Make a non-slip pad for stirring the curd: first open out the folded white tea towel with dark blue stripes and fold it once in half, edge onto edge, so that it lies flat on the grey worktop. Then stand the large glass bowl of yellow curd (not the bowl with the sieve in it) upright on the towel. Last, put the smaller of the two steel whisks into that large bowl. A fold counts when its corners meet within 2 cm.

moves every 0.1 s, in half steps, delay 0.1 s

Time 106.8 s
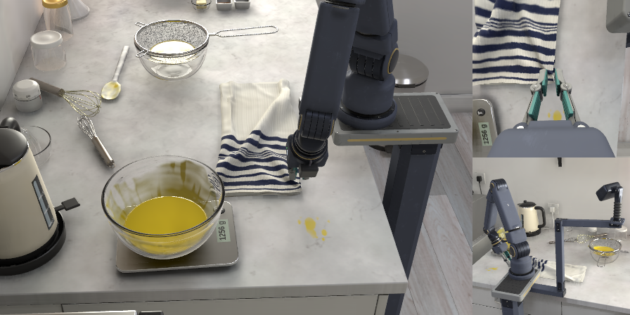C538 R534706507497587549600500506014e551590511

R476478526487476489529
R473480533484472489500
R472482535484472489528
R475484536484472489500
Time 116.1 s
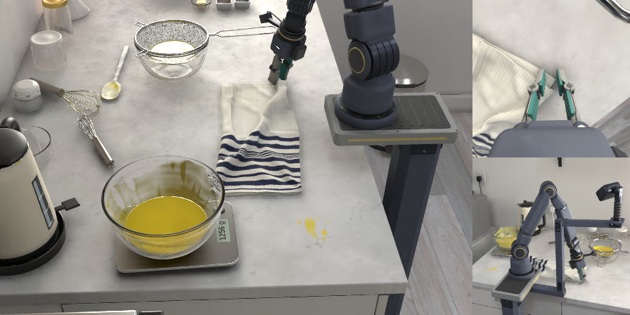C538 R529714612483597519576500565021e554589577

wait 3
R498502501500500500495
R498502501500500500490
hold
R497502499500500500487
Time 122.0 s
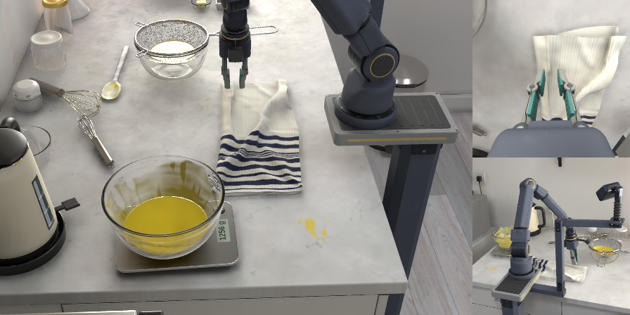C538 R501705592500599514600500504023e525595537

R500500500500500500504
hold
R500500500500500500497
hold
hold
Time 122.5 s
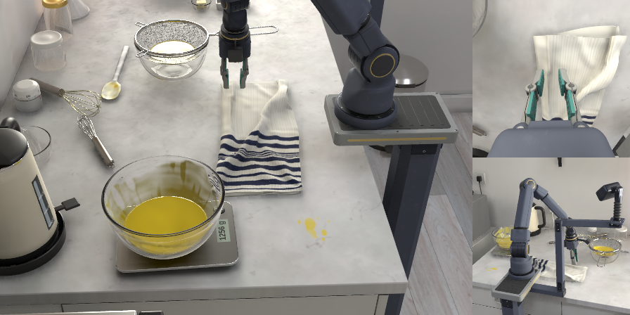C538 R501705592500599514600500504027e525595537

R499516503
R497530502
R497528502
R497522502
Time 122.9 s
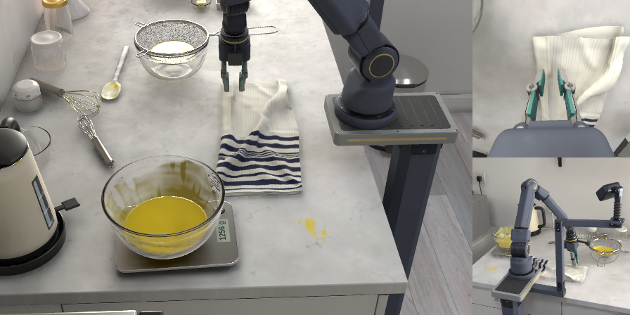C538 R501709592500599514600500504024e523597539

R497518499
R499514498
R500508500
hold
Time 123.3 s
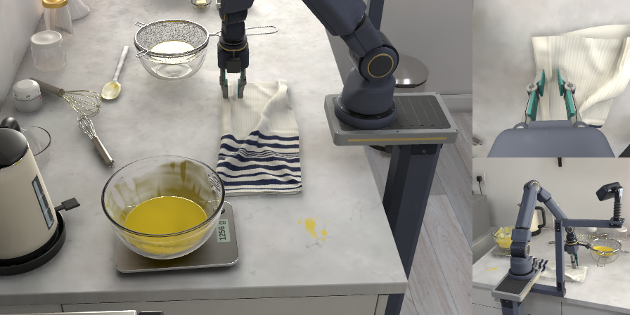C538 R500713592500599514600500504024e520599541

hold
R500500500500500500490
R500500500500500500490
R500500500500500500490
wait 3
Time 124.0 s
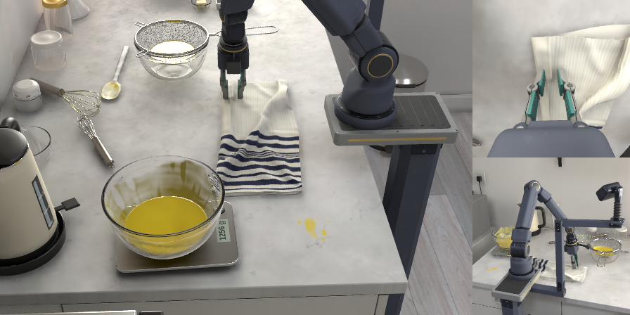C538 R500713592500599514600500504020e520599541

R500500500500500500491
R500500500500500500493
R500500500500500500493
R500500500500500500493
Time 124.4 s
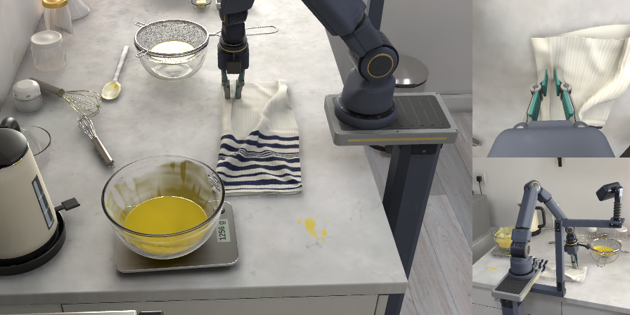C538 R500713592500599514600500504014e520599541

hold
hold
R500500500500500500495
hold
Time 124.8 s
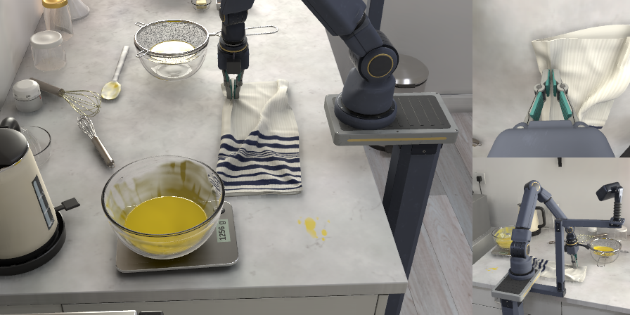C538 R500713592500599514600500504004e520599541

hold
hold
hold
hold
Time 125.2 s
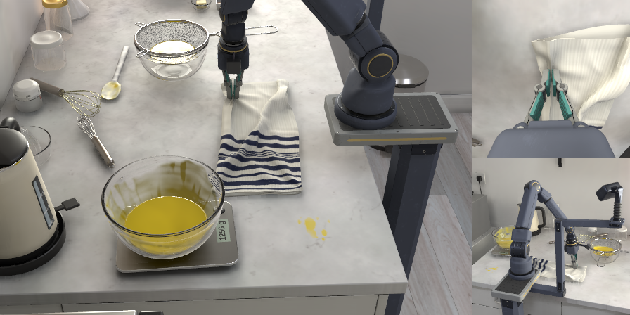C538 R500713592500599514600500504003e520599541

hold
hold
R496492500
R491484501
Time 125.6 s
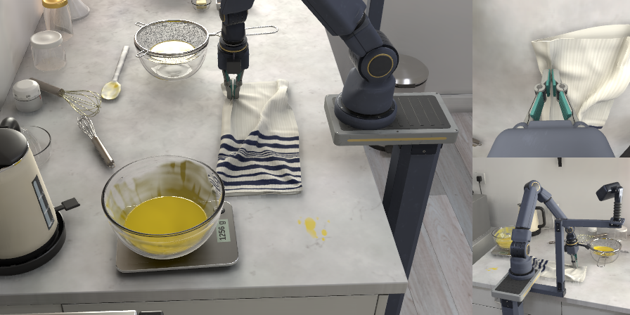C538 R500713592500599514600500504003e520599541

R485484502
R481490507
R479494508
R481498507
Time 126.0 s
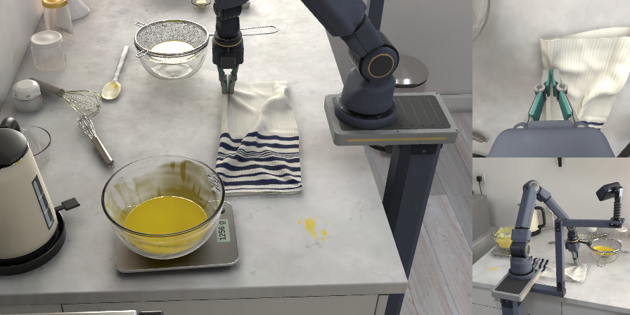C538 R497710593500599514600500504003e520599539

hold
hold
R498500501
hold
hold
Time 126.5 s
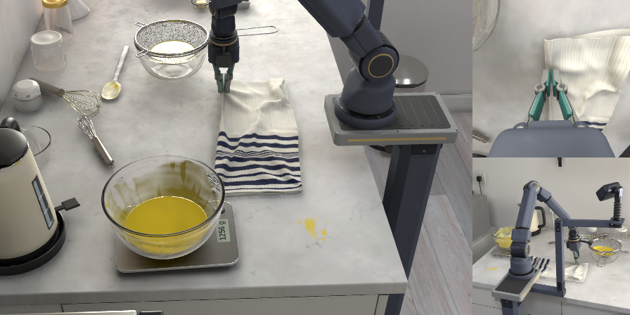C538 R495710594500599514600500504003e519600539

hold
R500504500e495504496
R499508503
R500510504
R500510504500500500515
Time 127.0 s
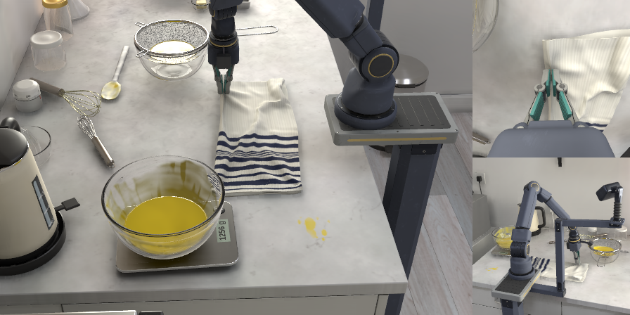C538 R495711594500599514600500504003e518601539

R499506503500500500513
hold
hold
hold
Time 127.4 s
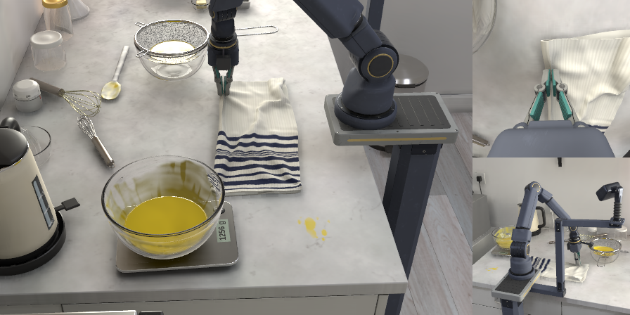C538 R495712594500599514600500504004e517602540

hold
hold
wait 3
R499498498
hold
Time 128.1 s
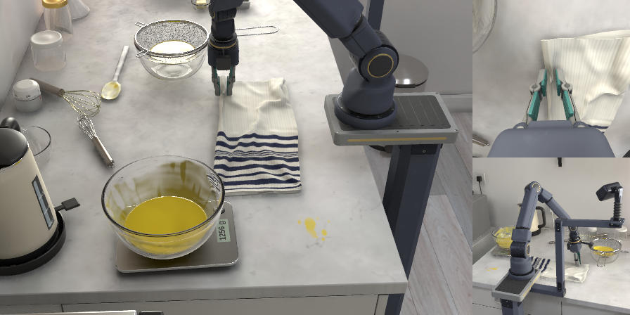C538 R495712594500599514600500504016e517602540

R500494500500500500504
R501478502
R503464501
R512460504
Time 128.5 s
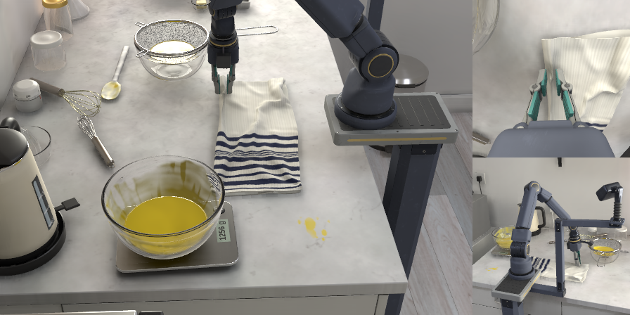C538 R495710594500599514600500504016e518600539

R524464509503500501500
R544478515505500501500
R565492522507500500500
R572498526509500499500
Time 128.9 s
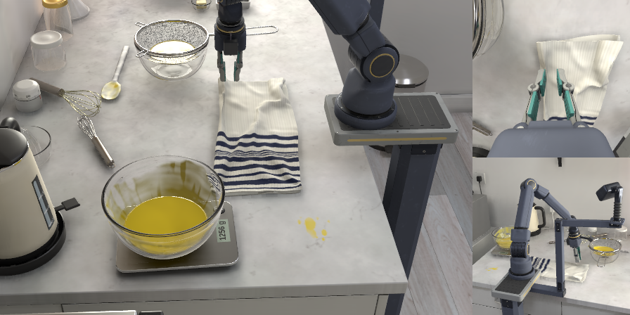C538 R502702597499599516600501504020e527594539

R572498526509500499503
R571500525509500499500
R571500525509500499504
R557498521506500499500
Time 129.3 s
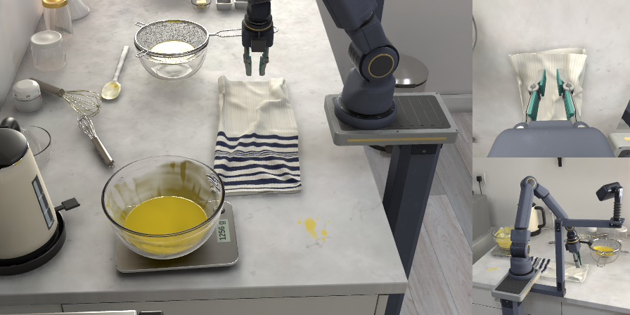C538 R516702602498598522600501504020e533590543

R540498516504500500500
R521500508
hold
hold
